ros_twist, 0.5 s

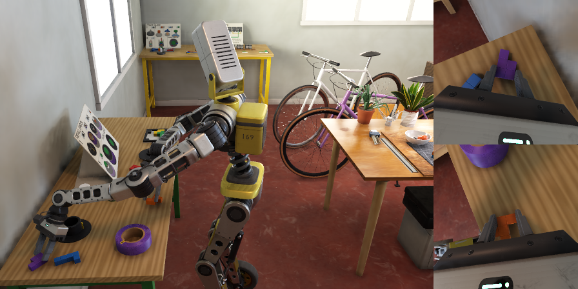R 323 197 46, -1 59 -80, 100 1 0, 39. L 578 576 28, 23 55 -81, 92 -39 0, 40. Base. Camera -242 1371 951, 20 -87 -45, -97 -23 0

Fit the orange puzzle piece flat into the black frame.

right_twist: {linear: {x: 0.063, y: -0.153, z: 0.107}, angular: {x: 0.00, y: -0.01, z: -0.19}}
right_gripper: {position: 0.029}
left_twist: {linear: {x: 0.000, y: 0.000, z: 0.000}, angular: {x: 0.00, y: 0.00, z: 0.00}}
left_gripper: {position: 0.030}
cmd_vel: {linear: {x: 0.000, y: 0.000}, angular: {z: 0.000}}
